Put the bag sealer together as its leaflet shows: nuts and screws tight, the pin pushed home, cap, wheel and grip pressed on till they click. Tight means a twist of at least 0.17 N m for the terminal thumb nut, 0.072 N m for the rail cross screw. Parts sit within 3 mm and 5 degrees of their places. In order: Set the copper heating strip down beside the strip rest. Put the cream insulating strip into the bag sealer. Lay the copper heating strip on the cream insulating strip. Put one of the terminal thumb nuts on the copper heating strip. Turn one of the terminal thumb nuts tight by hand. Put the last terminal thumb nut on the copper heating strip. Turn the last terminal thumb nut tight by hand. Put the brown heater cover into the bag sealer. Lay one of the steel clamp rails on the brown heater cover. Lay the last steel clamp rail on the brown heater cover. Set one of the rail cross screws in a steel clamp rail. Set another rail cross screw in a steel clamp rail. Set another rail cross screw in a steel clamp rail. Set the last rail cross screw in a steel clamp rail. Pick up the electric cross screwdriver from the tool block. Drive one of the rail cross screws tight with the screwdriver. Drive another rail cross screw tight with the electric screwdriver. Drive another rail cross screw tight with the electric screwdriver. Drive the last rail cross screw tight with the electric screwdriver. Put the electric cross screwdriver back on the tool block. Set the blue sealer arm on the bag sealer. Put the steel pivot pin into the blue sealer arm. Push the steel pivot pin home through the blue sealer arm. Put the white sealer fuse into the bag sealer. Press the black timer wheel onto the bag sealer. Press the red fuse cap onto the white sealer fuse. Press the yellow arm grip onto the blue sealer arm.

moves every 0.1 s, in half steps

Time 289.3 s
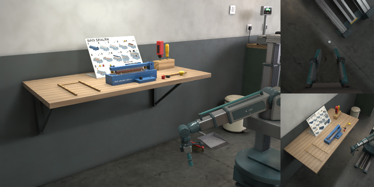C516 R582733648524597497485500401036e592668651

R502564512495544474500
R501564510493544475500
R501564510491542475500
R500564511490542476500
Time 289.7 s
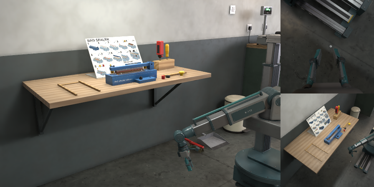C516 R583743650535592486462500408036e585680658

R500566511488542477500
R499566509488542477500
R499566509486544479500
R499562509485544480500
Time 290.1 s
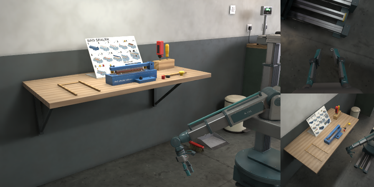C516 R583752651541587473444501417036e581692666

R499562509483544481500
R498560507481542481500
R498560505481542483500
R498560505480542484500
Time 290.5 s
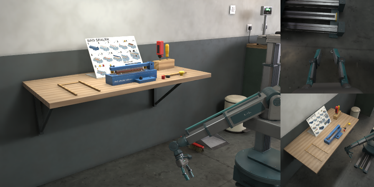C516 R583763652541578452424500435036e580705676

R497560503480542486500
R499560503478544486500
R499558503478544486500
R498556501477544489500
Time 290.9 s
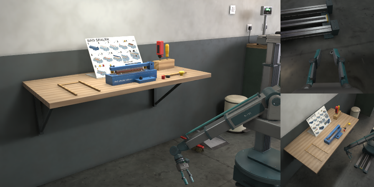C516 R583773652533568435411501455036e583719686

R498554501476542492500
R499554498476542492500
R499554498475542494500
R499552496475544494500
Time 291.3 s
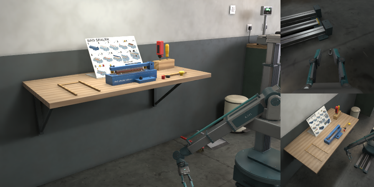C516 R583782652519557420403501477036e589733693

R499552496475542496500
R498550494480534498500
R496546495487524498500
R496538495494514500500
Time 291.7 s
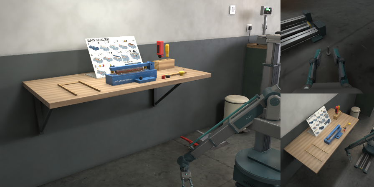C516 R582790651503546411400501497036e597745696

R499528496
hold
hold
hold
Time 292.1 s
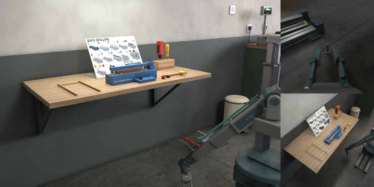C516 R582793650500546411400501500036e598749696

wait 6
R500508494
R500516489
R499524485
R498526484
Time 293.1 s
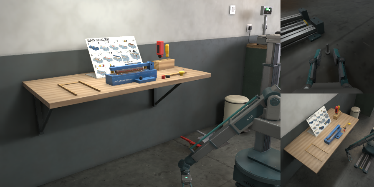C516 R582795649500546411400501500036e598750695

R500524481
R500522477
R499518473
R498516471
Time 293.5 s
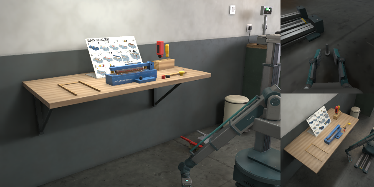C516 R582799645500546411400501500036e597754692

R498512475
R498508484
R499504492498500501500
hold
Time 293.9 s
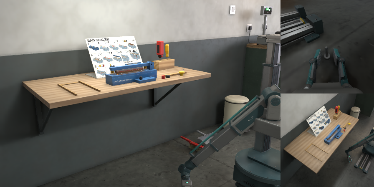C516 R582800642500545411400501500036e597755689

hold
R500500500500500500472
hold
hold
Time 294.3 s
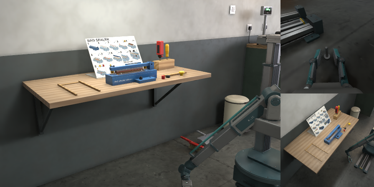C516 R582800642500545411400500500035e597756689

hold
hold
hold
hold
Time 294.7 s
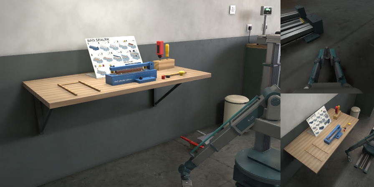C516 R582800642500545411400500500016e597756689

hold
hold
hold
R502478499
R502456499502498499500
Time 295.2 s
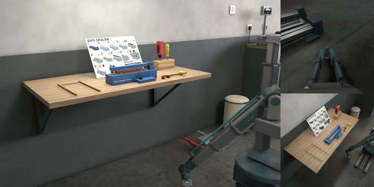C516 R582799642500545411400501500015e597755689

R502438499506488500500
R501436502513478500500
R503438503520468502500
R503440503522462503500
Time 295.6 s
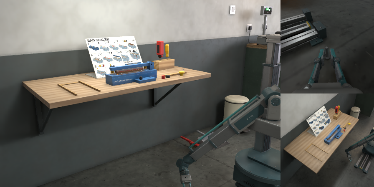C516 R582789642511552415401501488016e594743688

R503440503523458505500
R501440504524458507500
R501440502524458508500
R503440503524458508500
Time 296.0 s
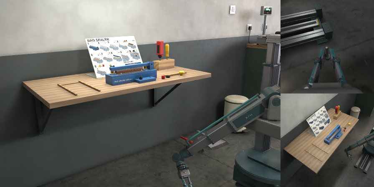C516 R582779643527563427406500465015e586729683

R503440503524458508500
R501440504523458511500
R503438503522458514500
R503436501520458514500
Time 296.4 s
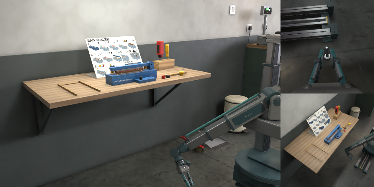C516 R583770644538573444417500445015e581715675

R503434501520458516500
R501434504520458516500
R501434504519456517500
R502436506517456517500
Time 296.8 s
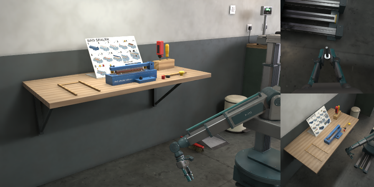C516 R583759645542582462432501427015e580701666

R504436505515458520500
R504434505514458521500
R501434502514458521500
R501434502512458521500
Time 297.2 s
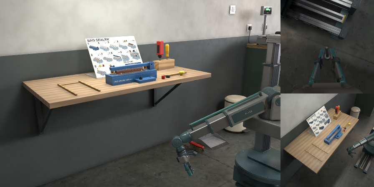C516 R583749646539589478451500413015e583688659

R498434501512458523500
R501434502510458524500
R500434500509458525500
R500436500507458525500
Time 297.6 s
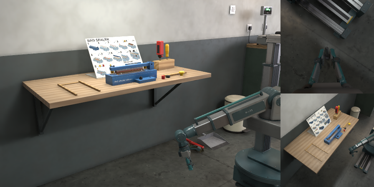C516 R583738646531595492473500404015e588676652

R499436498505458526500
R499436498504458524500
R499436498502458525500
R499438496500458525500
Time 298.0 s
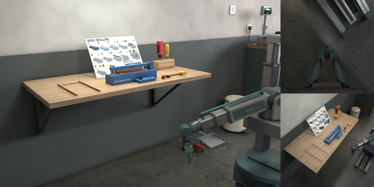C516 R582728646518598500496500400015e595665648

R498438494499458526500
R499438492499458526500
R500444494497462522500
R501452496497468520500
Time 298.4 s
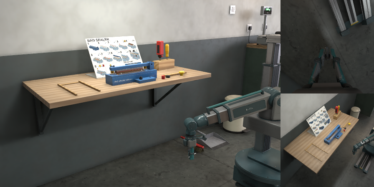C516 R582718645505600501518500402015e603655647

R499470498498478513500
R500484500498488507500
hold
hold
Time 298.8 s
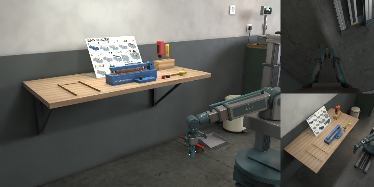C516 R582715645500600500526500403015e606652647

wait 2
R500498500
R500494500
R500486500e500486500
R500478500e500478500
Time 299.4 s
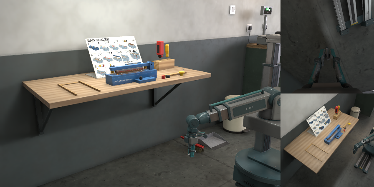C516 R582714645500600500526500403015e606651647

R500468500e500468500
R500462500e500462500
R500454500e500454500
R500446500e500446500
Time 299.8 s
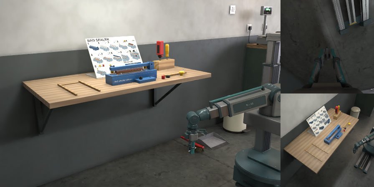C516 R582708645500600500526500403015e606645647

R500436500e501438497
R500434500e500436500
R500442500e499442498
R500442500e500442500
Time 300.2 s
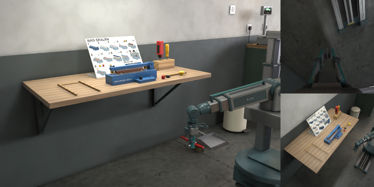C516 R582698645500600500526500403015e606635647

R500444500e500444500
R500442500e500442500
R500444500e500444500
R500442500e500442500
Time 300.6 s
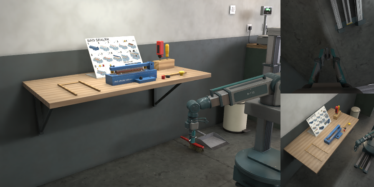C516 R582689645500600500526500403015e606626647

R500442500e500442500
R500440500e500440500
R500440500e500440500
R500442500e500442500
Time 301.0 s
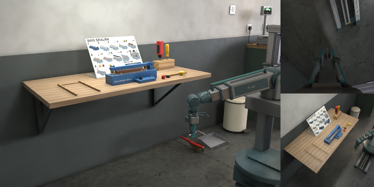C516 R582679645500600500526500403015e606617647

R500444500e500444500
R500446500e500446500
R500446500e500446500
R500446500e500446500
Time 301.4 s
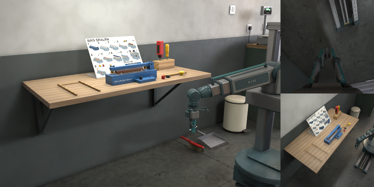C516 R582671645500600500526500403015e606608647

R500446500e500446500
R500446500e500446500
R500446500e500446500
R500446500e500446500
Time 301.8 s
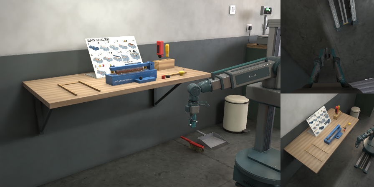C516 R582662645500600500526500403015e606599647

R500446500e500446500
R500444500e500444500
R500444500e500444500
R500442500e500442500
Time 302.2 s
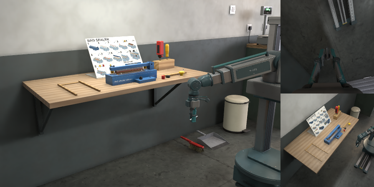C516 R582653645500600500526500403015e606590647

R500442500e500442500
R500444500e500444500
R500444500e500444500
R500444500e500444500
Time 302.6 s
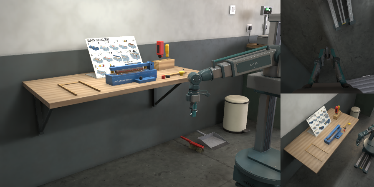C516 R582644645500600500526500403015e606581647

R500442500e500442500
R500442500e500442500
R500444500e500444500
R500444500e500444500
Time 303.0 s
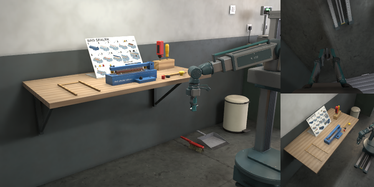C516 R582635645500600500526500403015e606572647

R500444500e500444500
R500442500e500442500
R500442500e500442500
R500442500e500442500
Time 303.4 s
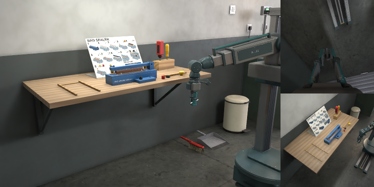C516 R582625645500600500526500403015e606563647

R500446500e500446500
R500452500e500450500
R500458500e499456498
R500466500e499464498
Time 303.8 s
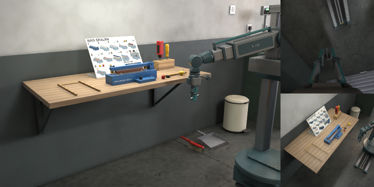C516 R582618645500600500526500403015e606555647

R500476500e499474498
R500486500
hold
R500496500
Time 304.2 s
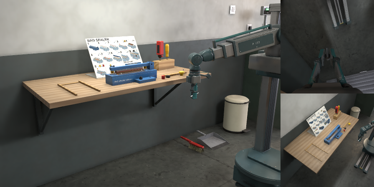C516 R582616645500600500526500403015e606552647

hold
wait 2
R499468498500488500500
R499438498500476500500
R496406499500464500500
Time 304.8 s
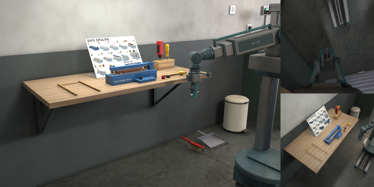C516 R582612644500600500530500405015e606549647

R495392504500456500500
R491388505500450500500
R490392508500448500500
R484398510500448500500
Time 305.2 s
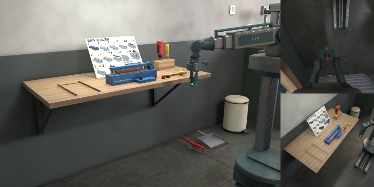C516 R580595645500600500553500415015e606535647

R481404513500448500500
R476412515501448502500
R470420517497450503500
R465430521494450506500
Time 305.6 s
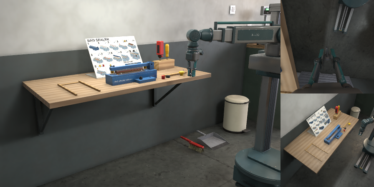C516 R577580647499600500575501434015e603523649

R462438524490450508500
R459446529488450508500
R456452532486452507500
R449462537485452505500
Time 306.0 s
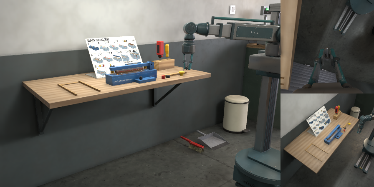C516 R570571651496600493590501457015e598515656

R444468541483452506500
R441476544483452506500
R439482549482452504500
R436488554484452503500
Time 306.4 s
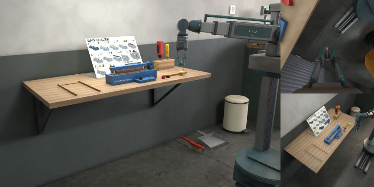C516 R561566657496598482598500482015e589512667

R432492560484452502500
R429498563483452500500
R428502566483452500500
R428508568482452498500
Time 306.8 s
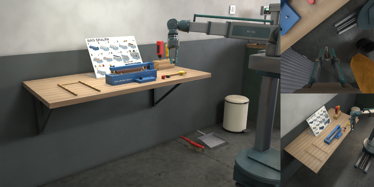C516 R550566667502596473600500509015e574512679

R429512569484452497500
R431516569483452495500
R433520568485450495500
R437526567485450493500
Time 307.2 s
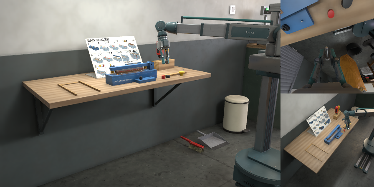C516 R539568678512593466594500535015e557516693

R438530564487454492500
R443530560489464493500
R452530555492476494500
R464526542
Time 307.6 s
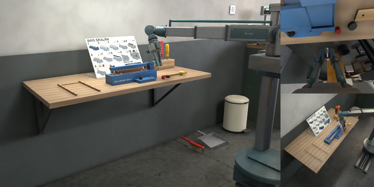C516 R531572687523590464584500554015e541521703

R475520530
R481512519500498500500
R488508513
hold
